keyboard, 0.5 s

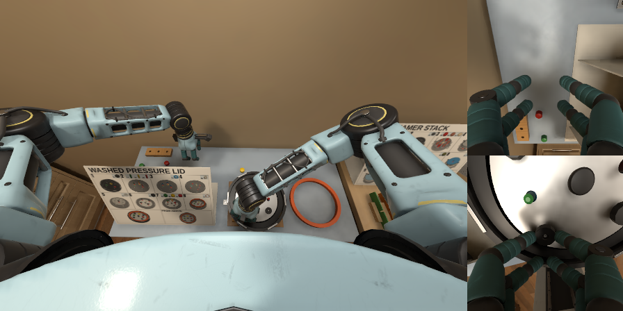R 41 640 102, -3 100 -8, 95 0 -33, 20, tips 18 -18 131, 19 19 132, -19 10 129, -19 -10 129. L -170 575 339, 0 100 0, -3 0 -100, 34, tips 18 25 131, 19 -25 131, -19 -25 131, -19 25 131. Base. Head 0 60. Camera 731, 0 87 49, 100 0 0

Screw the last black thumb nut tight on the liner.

R> a9 f1 w17 e63 x16 thumb 0 3 -2 index 0 -5 -2 middle 0 -5 -2 ring 0 5 -2 L> x1
